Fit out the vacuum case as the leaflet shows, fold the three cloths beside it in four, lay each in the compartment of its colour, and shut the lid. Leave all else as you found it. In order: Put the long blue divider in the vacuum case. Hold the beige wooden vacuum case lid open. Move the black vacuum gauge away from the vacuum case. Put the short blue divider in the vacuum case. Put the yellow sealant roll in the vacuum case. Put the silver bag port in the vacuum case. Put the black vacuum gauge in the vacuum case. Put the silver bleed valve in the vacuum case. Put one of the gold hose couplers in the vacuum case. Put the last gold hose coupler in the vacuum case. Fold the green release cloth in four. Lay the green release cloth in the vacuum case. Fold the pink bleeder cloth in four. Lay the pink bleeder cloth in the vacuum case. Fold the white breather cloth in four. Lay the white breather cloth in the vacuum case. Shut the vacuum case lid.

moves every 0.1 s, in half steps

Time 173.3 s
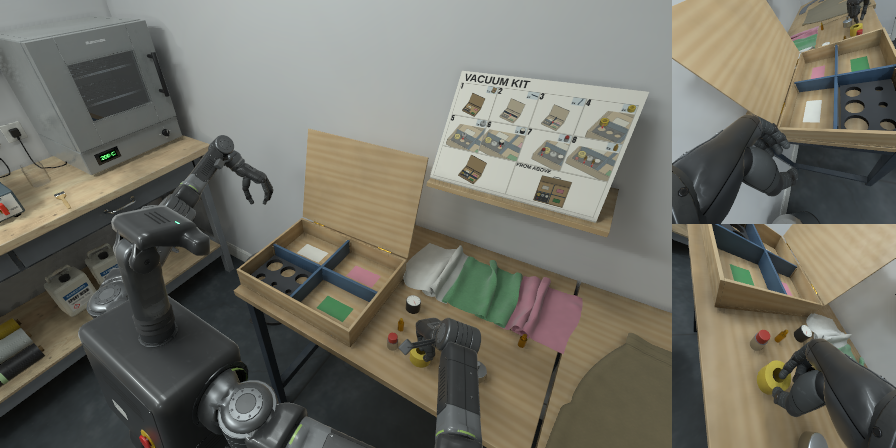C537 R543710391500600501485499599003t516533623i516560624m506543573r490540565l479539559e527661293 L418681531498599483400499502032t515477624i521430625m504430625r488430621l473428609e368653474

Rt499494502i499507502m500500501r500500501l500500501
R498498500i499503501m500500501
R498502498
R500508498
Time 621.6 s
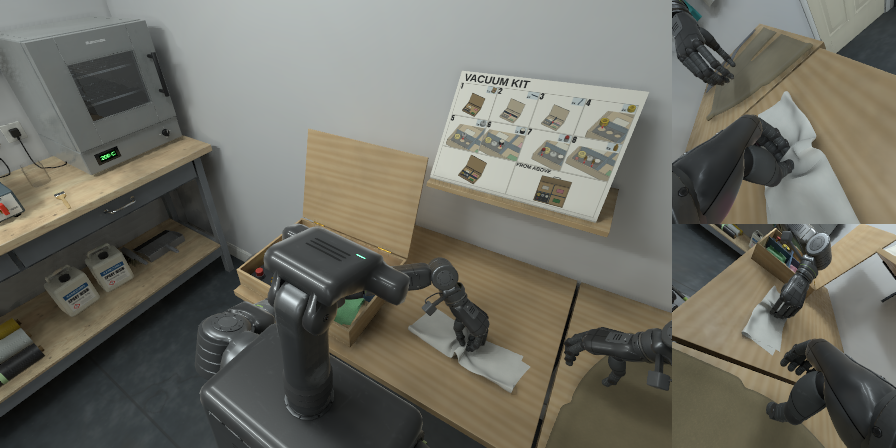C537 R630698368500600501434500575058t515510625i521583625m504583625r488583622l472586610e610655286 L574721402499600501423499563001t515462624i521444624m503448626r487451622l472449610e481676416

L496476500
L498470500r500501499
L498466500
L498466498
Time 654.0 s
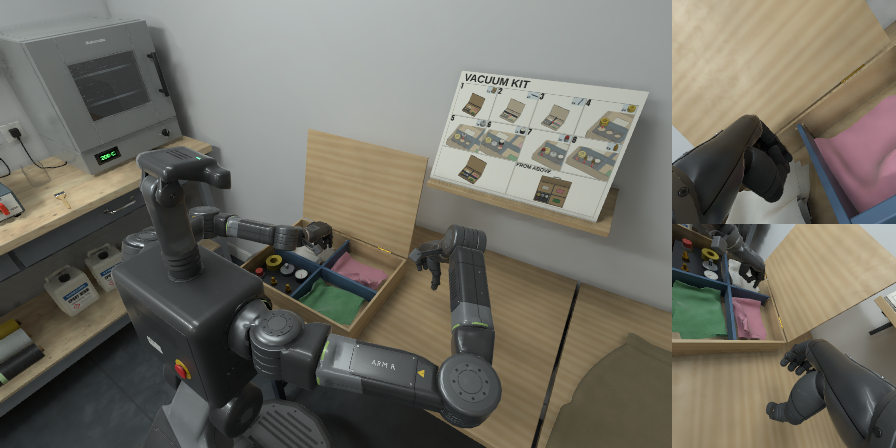C537 R549678426500600500476500597058t515510625i521583625m504583625r488583622l472586610e542646330 L481710498522593529441537428000t521456581i517452624m506456574r490460566l478461559e380676495

L498510500498500500500
L500508502
L500510502
L500510500
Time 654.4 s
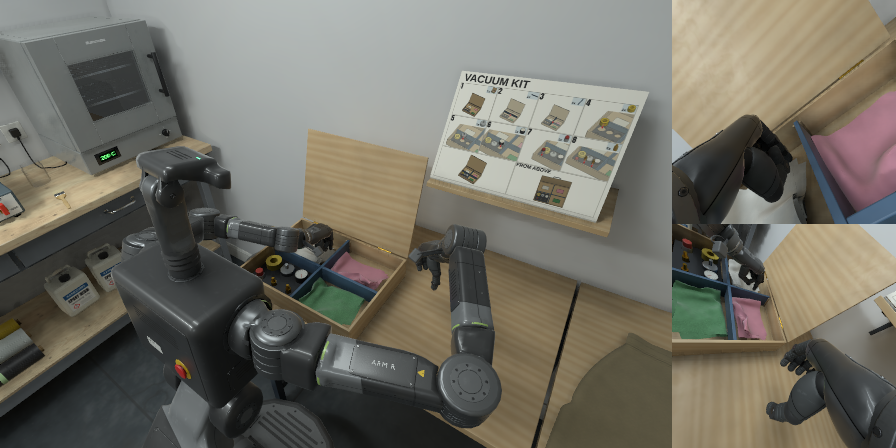C537 R549678426500600500476500597058t515510625i521583625m504583625r488583622l472586610e542646330 L481712498522593528441536428000t521456581i517452624m506456574r490460566l478461559e380677494

L498510500498500502500
L498510500
L500510500
L500510500
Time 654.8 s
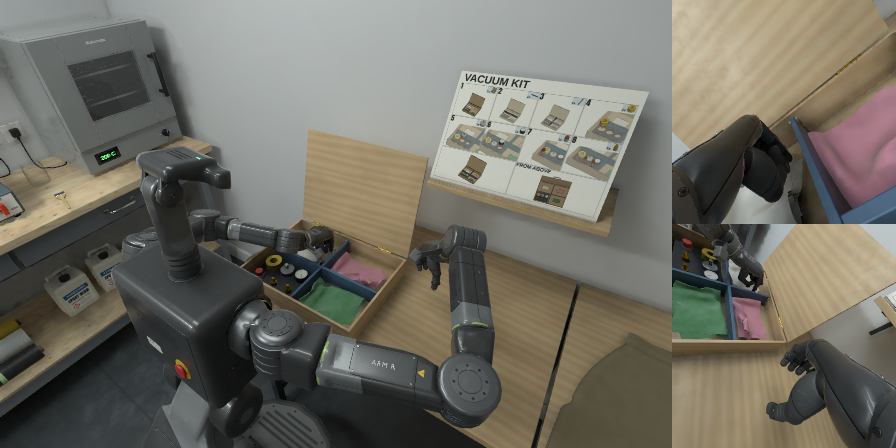C537 R549678426500600500476500597058t515510625i521583625m504583625r488583622l472586610e542646330 L481715498521594528441535428000t521456581i517452624m506456574r490460566l478461559e380678494

L500508500498500500500
L500508500
L500506500
hold
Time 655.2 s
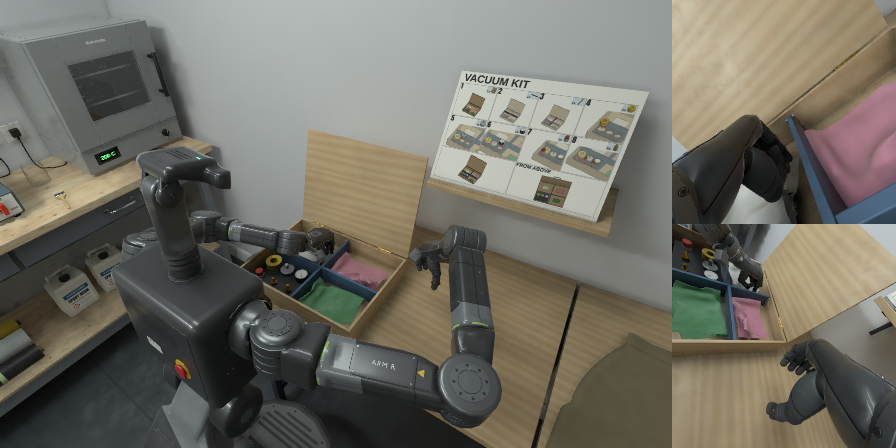C537 R549678426500600500476500597058t515510625i521583625m504583625r488583622l472586610e542646330 L482717498521594527440534427000t521456581i517452624m506456574r490460566l478461559e381679493

hold
hold
L496510500e502498502
L496520500
L498516500
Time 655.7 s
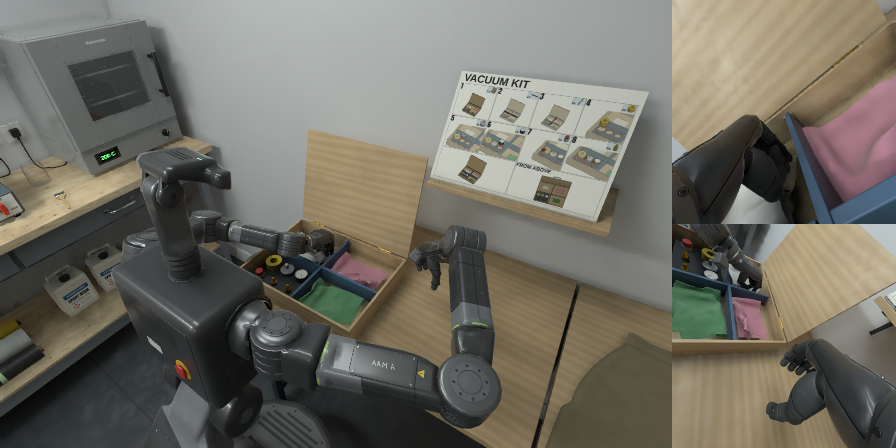C537 R549678426500600500476500597058t515510625i521583625m504583625r488583622l472586610e542647330 L481719498521594527441534427000t521456581i517452624m506456574r490460566l478461559e381679493

L498502500500500500500
hold
hold
hold
L498500500
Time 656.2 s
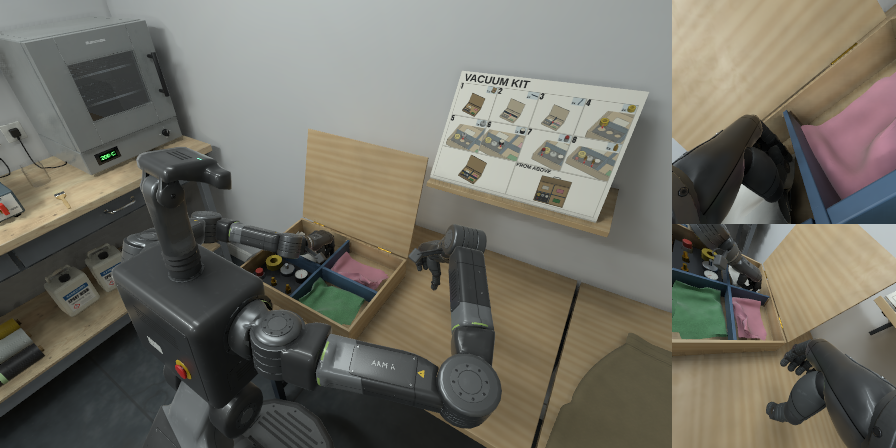C537 R549678426500600500476500597058t515510625i521583625m504583625r488583622l472586610e542647330 L481720498521594527441534427000t521456581i517452624m506456574r490460566l478461559e381679493

hold
L498502498
hold
L498502500
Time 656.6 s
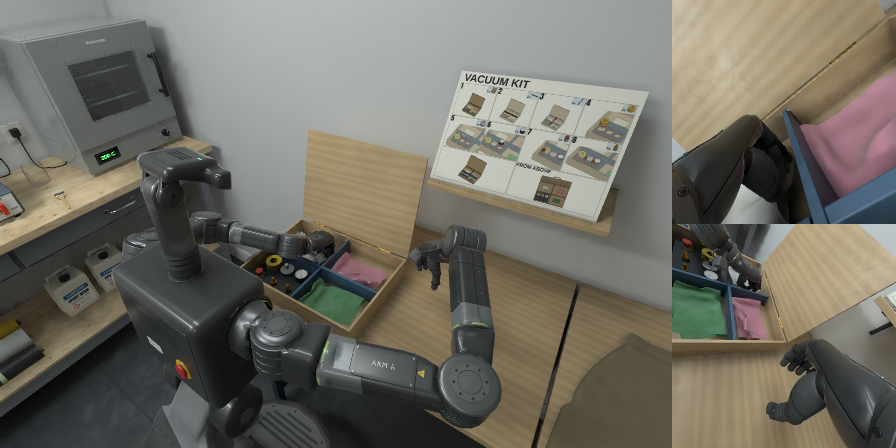C537 R549678426500600500476500597058t515510625i521583625m504583625r488583622l472586610e542647330 L482720498521594527441534427000t521456581i517452624m506456574r490460566l478461559e381680493

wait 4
L498500500
hold
hold
L496502500
L496502502
L496500508498500502500
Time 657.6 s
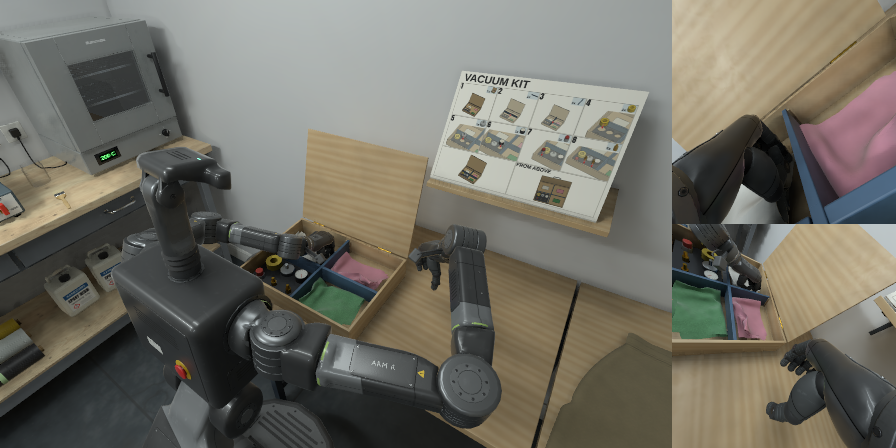C537 R549678426500600500476500597058t515510625i521583625m504583625r488583622l472586610e542647330 L482720498521594527441534427000t521456581i517453624m506456574r490460566l478461559e380680493

L496500512
L496502514i500500499
L496500512
L494500514i500498500
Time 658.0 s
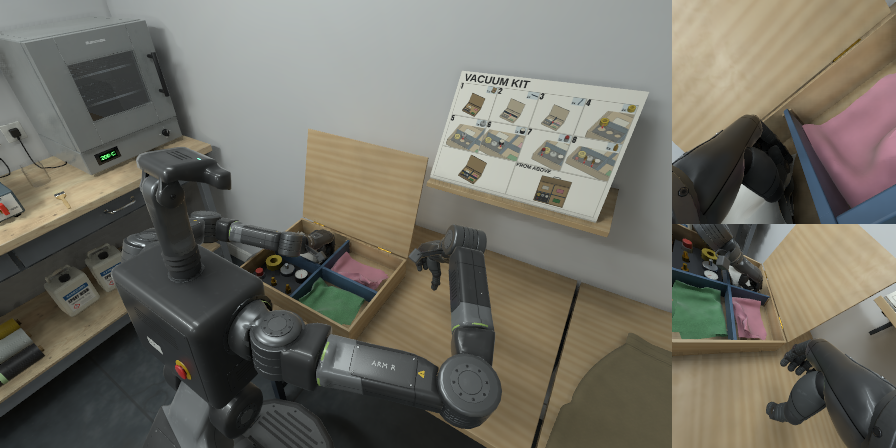C537 R549678426500600500476500597058t515510625i521583625m504583625r488583622l472586610e542647330 L482720500520594526440533427000t521456581i518455623m506456574r490460566l478461559e380679493

L494500514i500499501
L496500514i500500501
L496500512i500502500
L494500512i500502499
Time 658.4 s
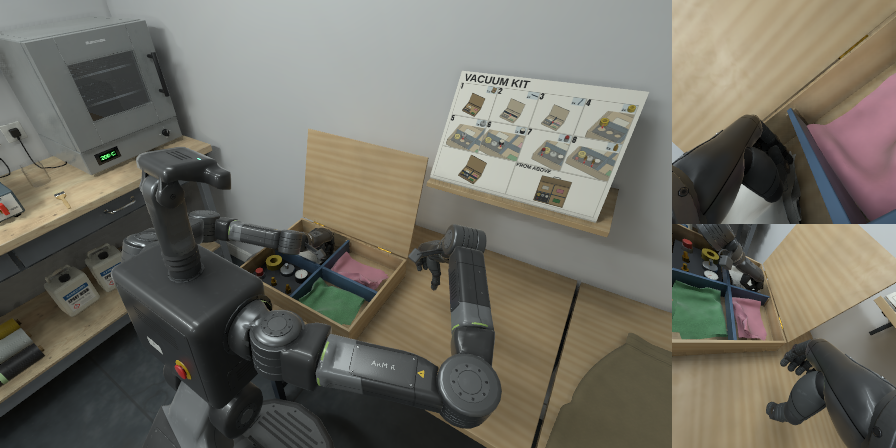C537 R549678426500600500476500597058t515510625i521583625m504583625r488583622l472586610e542647330 L481720502520594526440533427000t521456581i518456623m506456574r490460566l478461559e379679493

L494500514i500502499
L496500514
L496500510
Li500499500
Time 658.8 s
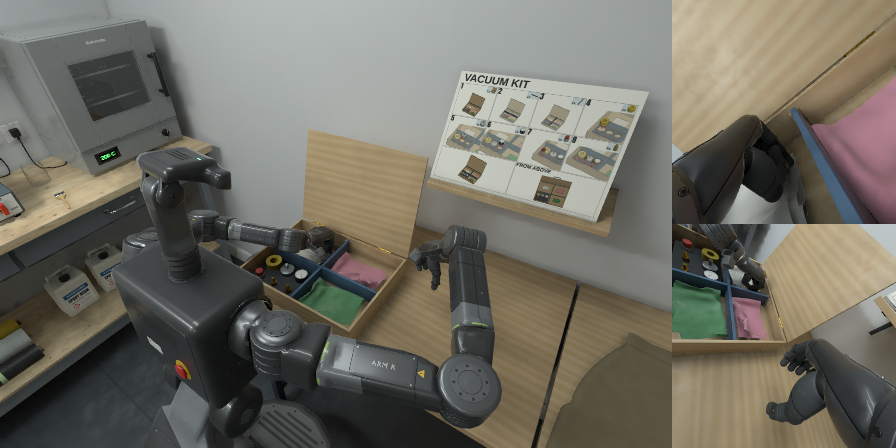C537 R549678426500600500476500597058t515510625i521583625m504583625r488583622l472586610e542647330 L481720504520594526440533427000t521456581i519460621m506456574r490460566l478461559e379678494

hold
hold
L496486500
L496474500502498498500i500500501
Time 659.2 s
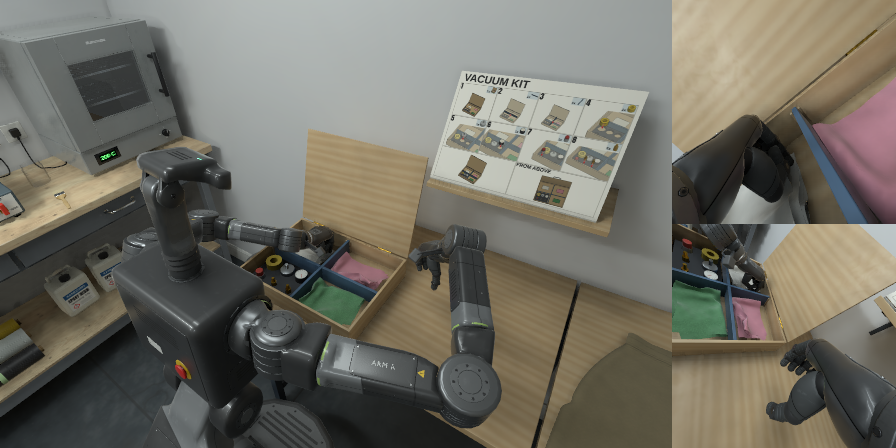C537 R549678426500600500476500597058t515510625i521583625m504583625r488583622l472586610e542647330 L481720505520595526440533427000t521456581i519459621m506456574r490460566l478461559e378678494

L498466500i499498502
L500466498502502498500i499495503
L506460490500514500500i499494502
L514452484498528502500
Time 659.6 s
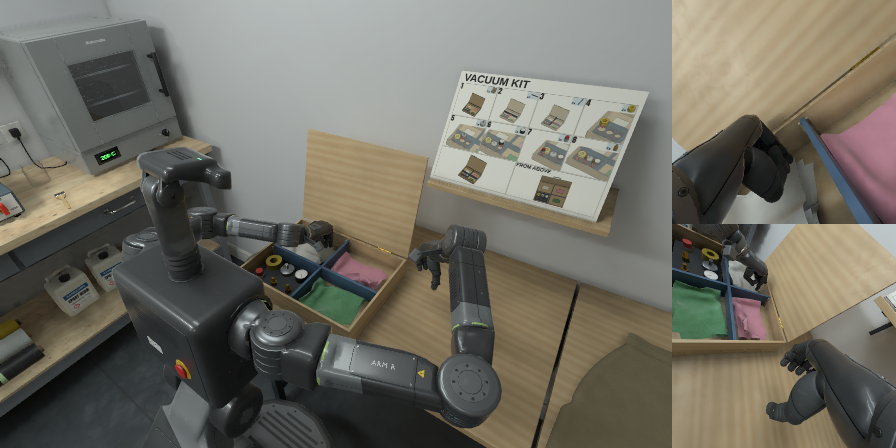C537 R549678426500600500476500597058t515510625i521583625m504583625r488583622l472586610e542647330 L481713504522594526438534429000t521456580i518454624m506456574r490460566l478461559e378676495

L518448482498534502500e494456516
L518448482498536502500
L518450480498536502500t500499500i500498501
L518450482498534502500
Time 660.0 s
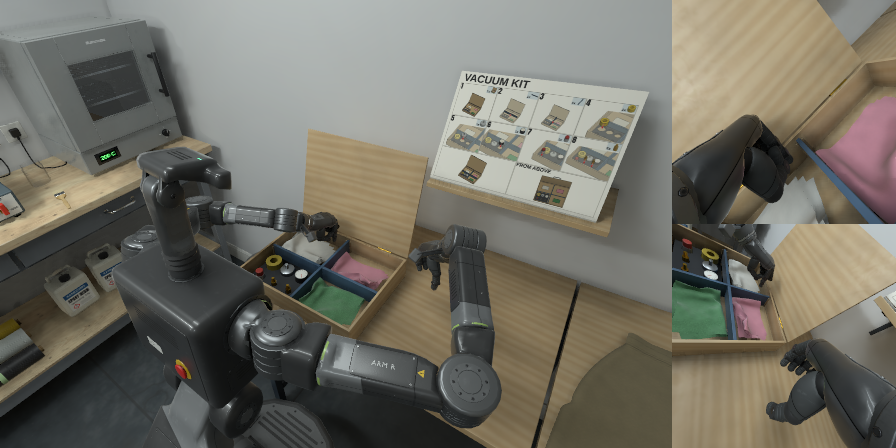C537 R549678426500600500476500597058t515510625i521583625m504583625r488583622l472586610e542647330 L486703500526595519422532447000t521457580i518455624m506456574r490460566l478461559e377667498

L510468490498520502500
L502486496498508500500i499498501
hold
hold
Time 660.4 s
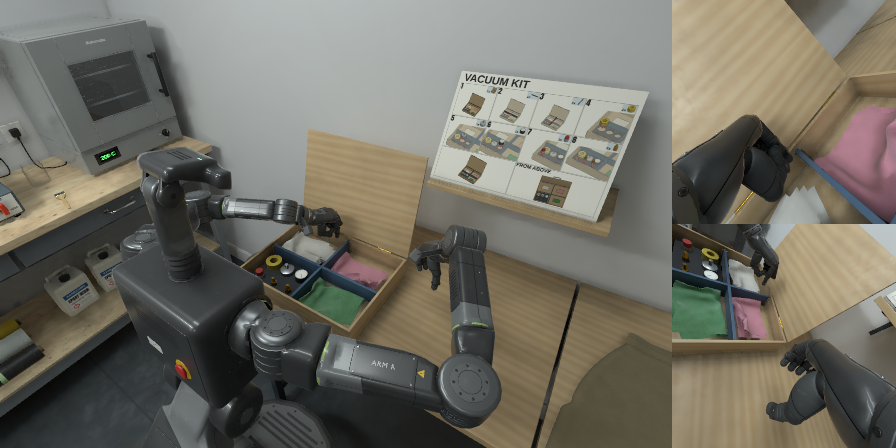C537 R549678426500600500476500597058t515510625i521583625m504583625r488583622l472586610e542647330 L488699498526595516417531454000t521456580i517453624m506456574r490460566l478461559e376664499

Li500499500
L488500500498494502500
L470504504496486506500
L456508506492482508500
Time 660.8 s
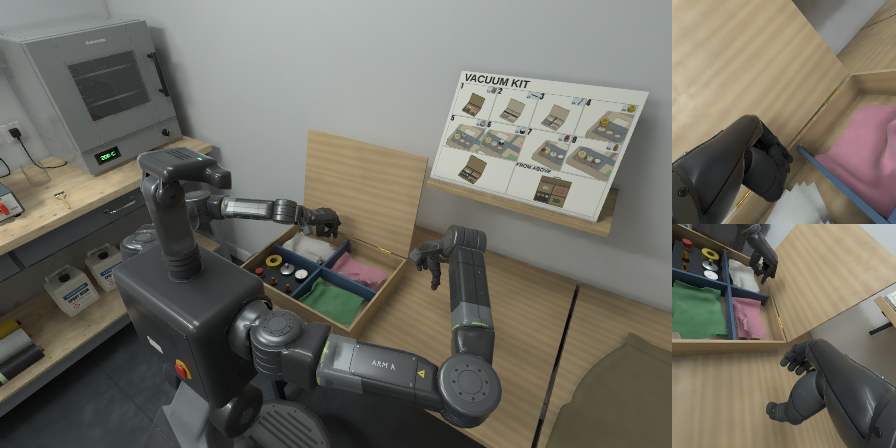C537 R550678426500600500476500597058t515510625i521583625m504583625r488583622l472586610e542647330 L485699499524596516418529450000t521456580i518454624m506456574r490460566l478461559e376664499

L450508508490480510500i500498501
L450508508490478510500
L450506506492478510500e484490502
L450508506492480512500
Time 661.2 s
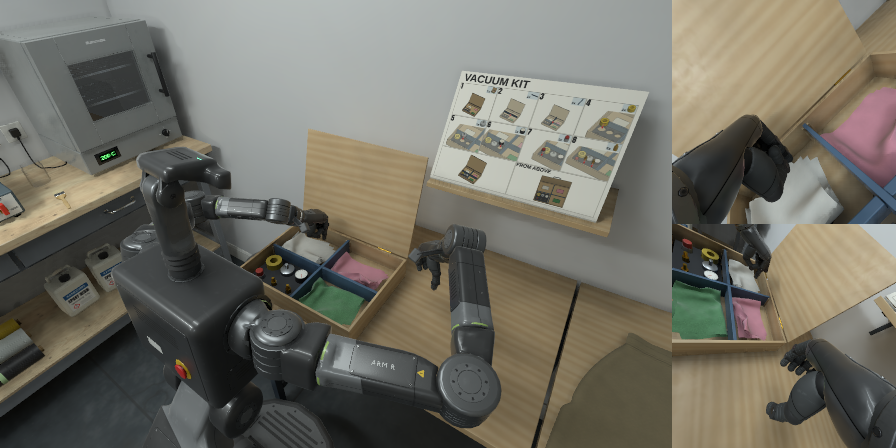C537 R549678426500600500476500597058t515510625i521583625m504583625r488583622l472586610e542647330 L475701500515598512425519436000t521456580i518452624m506456574r490460566l478461559e371663499

L452506508492480512500
L452506506490478510500
L452506506492478510500
L462506506494484508500
